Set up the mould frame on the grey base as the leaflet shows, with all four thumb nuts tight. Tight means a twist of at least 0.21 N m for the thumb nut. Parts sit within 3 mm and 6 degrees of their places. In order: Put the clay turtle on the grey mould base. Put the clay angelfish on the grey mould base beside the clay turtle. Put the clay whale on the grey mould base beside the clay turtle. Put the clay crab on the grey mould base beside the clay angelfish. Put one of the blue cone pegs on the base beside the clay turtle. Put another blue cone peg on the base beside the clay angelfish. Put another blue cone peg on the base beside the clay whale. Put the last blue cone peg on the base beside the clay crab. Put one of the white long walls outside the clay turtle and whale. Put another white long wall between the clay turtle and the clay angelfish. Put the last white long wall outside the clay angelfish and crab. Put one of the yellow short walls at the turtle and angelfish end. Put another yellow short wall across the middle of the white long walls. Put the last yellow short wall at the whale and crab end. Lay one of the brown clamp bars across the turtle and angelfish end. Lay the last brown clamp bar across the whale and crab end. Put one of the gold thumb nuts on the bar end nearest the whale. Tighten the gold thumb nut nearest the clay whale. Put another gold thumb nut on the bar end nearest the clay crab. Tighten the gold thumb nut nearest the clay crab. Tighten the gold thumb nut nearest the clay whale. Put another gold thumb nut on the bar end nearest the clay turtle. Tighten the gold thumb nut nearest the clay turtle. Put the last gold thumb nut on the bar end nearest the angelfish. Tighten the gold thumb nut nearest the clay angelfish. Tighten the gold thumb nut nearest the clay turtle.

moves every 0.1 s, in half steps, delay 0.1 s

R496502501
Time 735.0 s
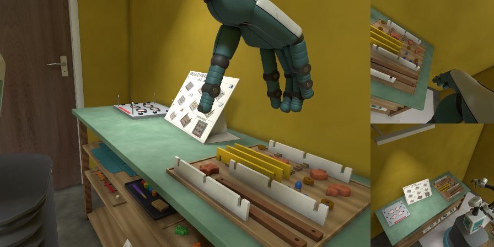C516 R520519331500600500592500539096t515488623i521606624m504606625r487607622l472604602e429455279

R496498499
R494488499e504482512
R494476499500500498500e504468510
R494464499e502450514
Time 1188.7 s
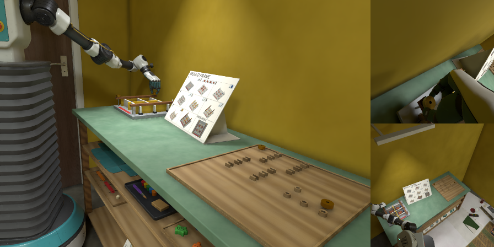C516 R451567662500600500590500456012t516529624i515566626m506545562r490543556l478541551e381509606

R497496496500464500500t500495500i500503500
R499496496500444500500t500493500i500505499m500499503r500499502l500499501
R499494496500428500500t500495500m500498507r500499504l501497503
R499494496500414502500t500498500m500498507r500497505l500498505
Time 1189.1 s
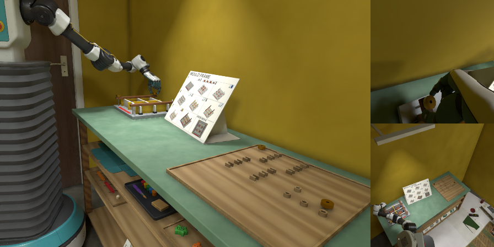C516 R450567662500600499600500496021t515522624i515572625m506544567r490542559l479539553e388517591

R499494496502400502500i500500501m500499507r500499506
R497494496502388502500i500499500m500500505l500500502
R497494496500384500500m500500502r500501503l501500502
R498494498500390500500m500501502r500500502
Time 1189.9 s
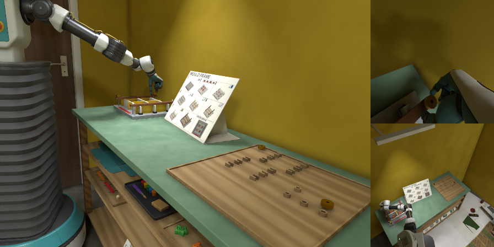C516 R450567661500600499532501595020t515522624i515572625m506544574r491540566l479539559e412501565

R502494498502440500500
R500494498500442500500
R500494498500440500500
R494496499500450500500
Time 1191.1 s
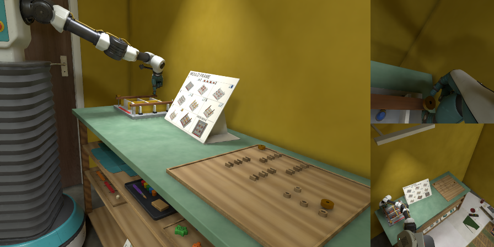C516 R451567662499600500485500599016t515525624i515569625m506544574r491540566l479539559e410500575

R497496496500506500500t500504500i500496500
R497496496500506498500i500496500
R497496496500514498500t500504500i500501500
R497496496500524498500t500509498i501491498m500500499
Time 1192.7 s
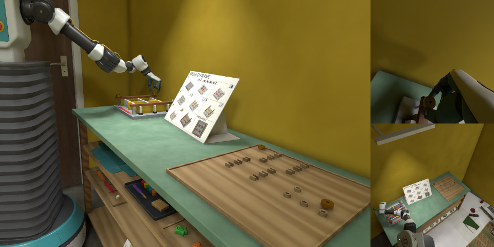C516 R451567662499600501599501514010t516529624i515564625m507544564r491541557l479540552e395518581

R495496497498578498500
R497496496498562498500
R497496496500554500500r500502499
R497496496500550500500
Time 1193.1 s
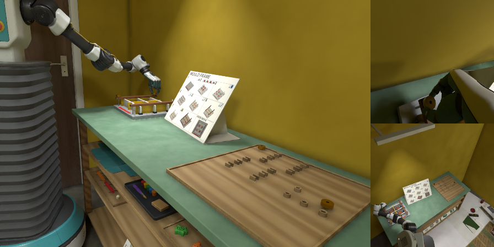C516 R451567662500600501593501463010t516529624i515565625m507545563r490542556l478541551e384514600

R495496497500532500500
R495496495498514500500
hold
R495496495500500500500
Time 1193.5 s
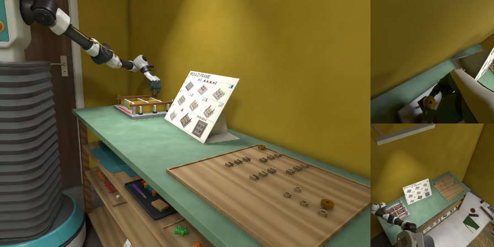C516 R451567662500600500588500453010t515529624i515565625m507545563r490543556l478541551e381508607

hold
hold
R495496497500494500500t501517495i503483495
R495496497500488500500t500502500i500498500
R495496497500478500500t500498500i500502500
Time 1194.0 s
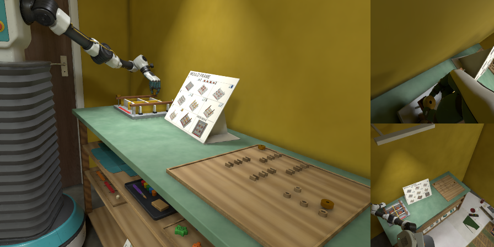C516 R451567662500600500589500454011t515529624i515566625m507545563r490543556l478541551e381509606

R495496497502464500500t500496500i500503500
R495496497502444500500t499493500i500504500m500499502r500499502l500499502
R497496496500428502500i501504499m500499506r500498504
R499496496500414502500t500497500m500498507r500499503l501498505
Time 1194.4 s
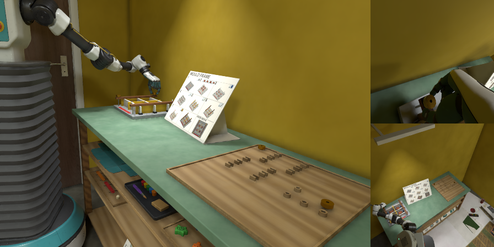C516 R450567662500600500598500482018t515524624i515571626m507544564r490542557l478541552e388518591

R499494496500400500500i500501500m500499507r500499506l500499503
R497494496502388500500i500499500m500500505
R496494499502384502500m500501504r500499505l500500502
R498494498500390502500i500499500r500500502
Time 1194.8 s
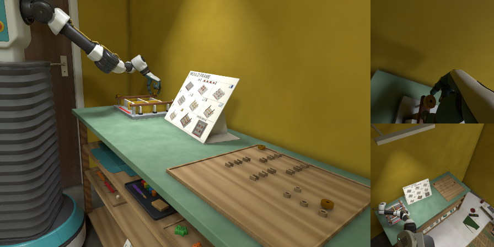C516 R450568661500600499587500549020t515522624i515572625m507543572r490540563l478539556e404512570

R498494500502406500500r500500502
R498492502502422500500l501500502
R500494500502432502500
R502494500500436502500
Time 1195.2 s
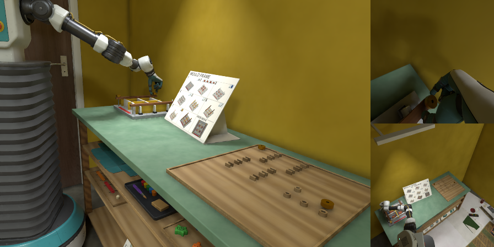C516 R450567662500600499542501591020t515522624i515572625m507544574r490540566l479539558e412501565

R502496498500440500500l500500501
R498494498500440500500
R498494498502440500500
R496494499502454502500
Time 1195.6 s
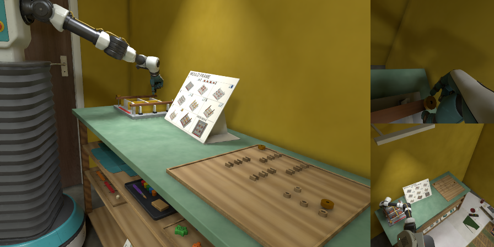C516 R450567661500600499502501600020t515522624i515572625m507544574r490540566l479539559e411500571

R494496499
hold
hold
R497494496500502498500t500502500i500498500
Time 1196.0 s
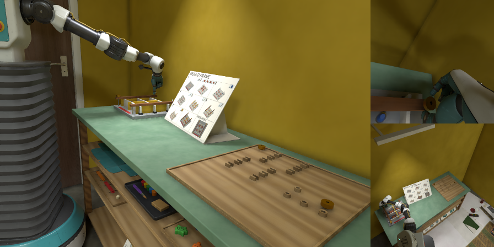C516 R450567662499600500487500599020t515522624i515572625m507544574r490540566l479539559e410500574

R497494496500504498500t500504500i500496500
R499494496500506500500t500504500i500496500
R499496496500506500500t500504500i500496500
R499494496500514500500t500504500i500496500
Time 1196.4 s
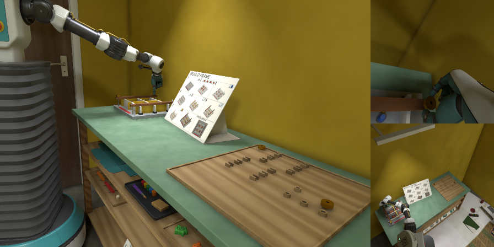C516 R450567662499600500489500599015t515526624i515568625m507544574r490540566l479539559e411500573

R497494496500526498500i500495500
R497496496500542500500t500504499i500495499
R495496497500552500500t501515495i502483494m500500498r500500498l500500498
R495496497500558500500t503526490i504473489m500500497r500500497
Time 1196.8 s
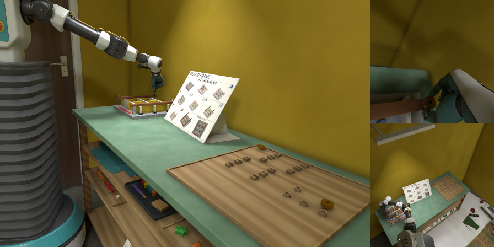C516 R451567662500600500510500599012t515528624i515566626m507544574r490540566l479539559e413499567

R496496499500560500500t503528489i505471488m500500497r500500497l501500497
R498496498502564500500t504528489i506470487m500500497r500500497
R498496498502570500500m500500497r500500497l501501498
R497496496500574500500m500500497r500500497l501501498
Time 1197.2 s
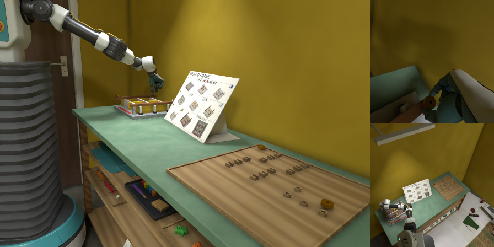C516 R451567662500600500550500587010t515530624i515565625m507544570r490540562l479539556e411504565

R498496498498586500500m500500497r500500497l500500498
R498496498498602500500i506471488m500500497l500500498
R498496498500614498500t502528489m500500497r500501497l500500498
R498496498500618498500
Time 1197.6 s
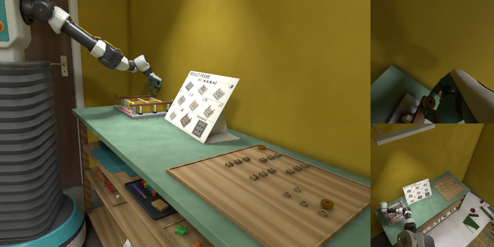C516 R451567662499600501595501532010t516529624i515565625m507544566r490540559l479540553e399516576

R497496496498602498500m500500497l500501498
R497496496498576498500
R497496496498558498500m500501498r499501499
R497496496500552500500
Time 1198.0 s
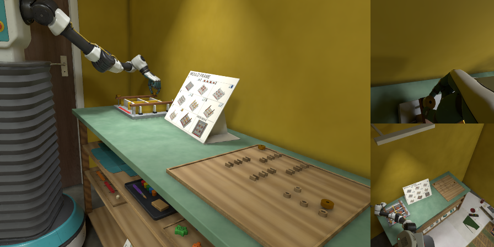C516 R451567662500600500597500478010t516529624i515565625m507544563r490541557l478541551e385515597

R497496496500546500500
R495496495500528500500r500502499l500501500
hold
hold
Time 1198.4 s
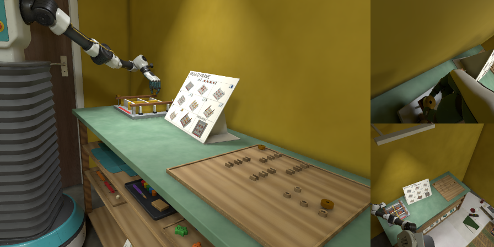C516 R451567662500600500589500453010t515530624i515565625m507545562r490543556l478542551e381508607

R495496495500496500500t502520493i504479493
R495496497500490500500t500506499i501494499r500499500
R495496497500478500500t500499500i500501500
R495496497500464500500t500496500i500503500
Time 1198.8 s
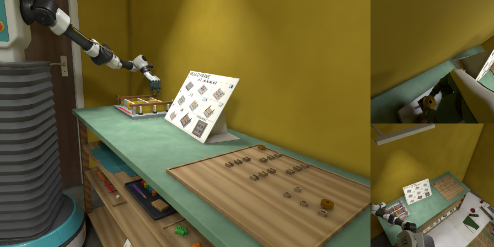C516 R450567662500600500590500457011t516529624i515567625m507545562r490543556l478542551e382511604

R495496497500444500500t499493500i500504500m500500501
R497496496502428500500i500504500m500499505r500499502l501498503
R499496496502414500500m499499506r500498506l501497504
R499494496500400500500i500501500m499500506r500499505l500499504
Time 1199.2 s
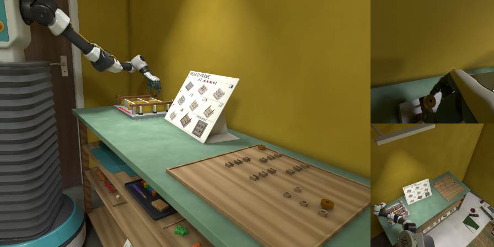C516 R450568662500600500600500496020t515523624i515572626m507544565r490542557l478541553e392518585

R498494498500388500500i500499500m500500506l500499502
R496494499500384502500m500500502r500500502l500500502
R498494498502388502500m500500502r500500502
R500492500502406502500m500500502r500500502l500500502
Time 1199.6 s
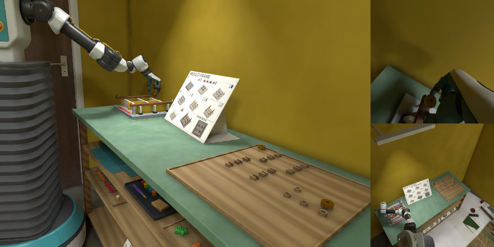C516 R450568661500600499569501572021t515522624i515572626m506544571r490541563l478539557e408508567

R500492502502424502500m500499503r500500502
R500492502502436502500m500500502r500500502l501500502
R500494500502438500500m500500502r500500502
R500494498500440500500
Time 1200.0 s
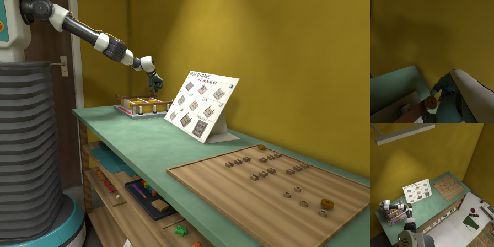C516 R450567662500600500527500596020t515522624i515572626m506543574r490541565l479539559e413500566

R500494498500442500500r500499501l500500501
R498494498500440500500
R496496499500448500500
R492496499500468500500
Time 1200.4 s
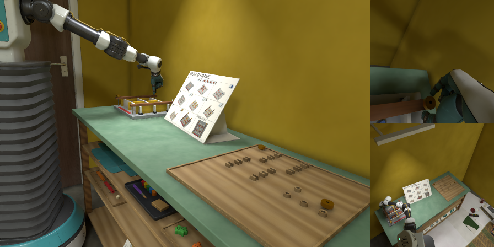C516 R451567662500600500492500600020t515522624i515572626m507543574r490540566l479539560e410500574

hold
R495496495500498500500
hold
hold
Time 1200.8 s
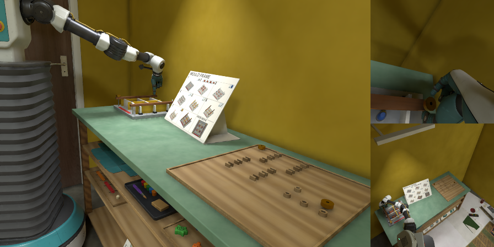C516 R450567662500600500483500599020t515522624i515572626m507543574r490540566l479539560e410500576

hold
hold
R498496498
hold
hold
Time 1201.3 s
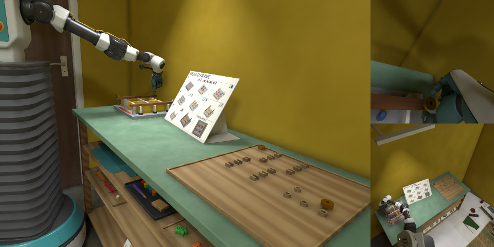C516 R450567662499600500483500599020t515522624i515572626m507543574r490540566l479539560e410500576

hold
R497494496500502500500t500504500i500494500
R497494496500504500500
R499494496500506498500i500494500
R499496496500506498500t500503501i501494500
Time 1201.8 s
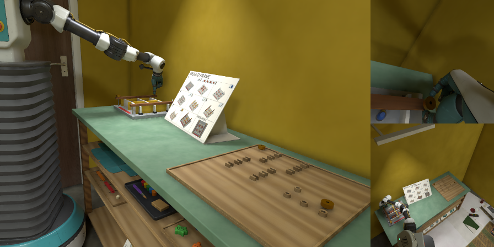C516 R450567662500600500485500599014t515525624i515567626m507543575r490540566l479539560e410500575

R499496496500514500500t500503500i500498499
R497496496500526500500t500504500i500499499
R497496494500542500500t500506498i501491498m500500499
R497496496500552500500t502517495i503479494m500500497r500500498l500500498
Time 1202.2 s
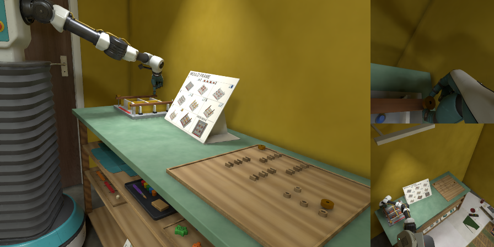C516 R451567662500600499502501600012t514528624i515566626m507544575r490540566l479539560e412499570

R495496497500556500500t503527490i505469488r500500497l501500497
R495496497500560500500t504529489i506467486m500500497r500500497
R495496497502564500500m500500497r500500497l501501497
R495496497502570498500m500500497r500500497
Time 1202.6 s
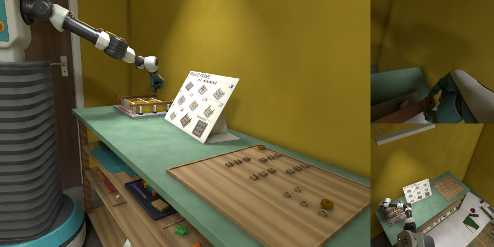C516 R451567662499600500541500591010t513529624i516564626m507544570r490540563l479540556e412502565

R495496497500574498500t506529489m500500497r500500497l500500498
R497496496498586500500m500500497r500500497l500500498
R497496496498602500500
R497498496500616500500m500500497r500501497l500501498
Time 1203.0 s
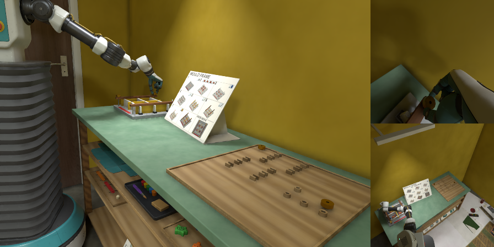C516 R451567662499600500585500553010t516528624i515564626m507544567r490540559l479540554e404512570

R498498498500620500500
R496496499498606500500t503530488m500500497l500501498
R494496499496580501500
R494496499498560500500m500501498r499501499l500501499
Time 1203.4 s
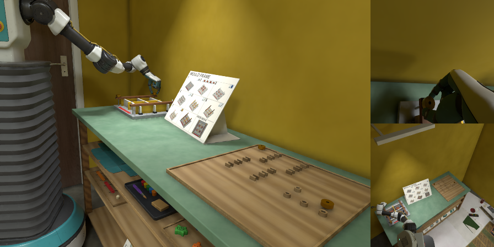C516 R451567662500600501599500486010t516528624i515563626m507544564r490541557l478541551e388517591

R495496497498552500500
R495496497498550500500
R493496497498536500500i506470487r500502499
R494496499500518500500
